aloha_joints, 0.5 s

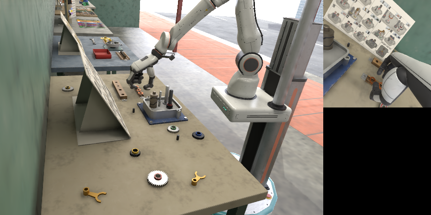R joints 16 14 125 63 21 -95, 600 -71 30, 2 1 -100, 98 19 2, 15, tips 24 41 155, 25 92 156, 9 62 105, -14 57 94, -30 55 85. Torso joints 463. Base. Camera 725 1117 534, -19 -87 -45, -98 16 9
[0.286, 0.237, 2.175, 1.108, 0.364, -1.659, 0.11, 0.024, 0.041, 0.155, 0.025, 0.092, 0.156, 0.009, 0.062, 0.105, -0.014, 0.057, 0.094, -0.030, 0.055, 0.085, 0.463, 0.000, 0.000, 0.000]

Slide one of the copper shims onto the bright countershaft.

[0.283, 0.240, 2.181, 1.147, 0.355, -1.699, 0.11, 0.024, 0.041, 0.155, 0.024, 0.093, 0.156, 0.009, 0.062, 0.106, -0.014, 0.058, 0.094, -0.030, 0.056, 0.084, 0.463, 0.000, 0.000, 0.000]
